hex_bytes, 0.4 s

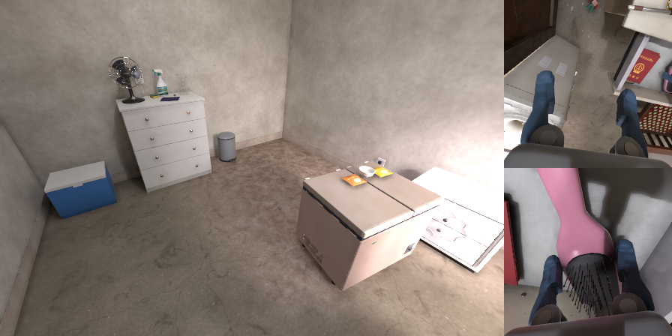R 799 769 -445, 0 100 0, -51 0 -86, 61. L 1103 515 -287, 0 100 0, -84 0 -54, 72. Base. Camera 1457, 0 51 86, 100 0 0

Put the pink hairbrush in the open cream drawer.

8198058657FE80C81D600800800800800800800000800800800
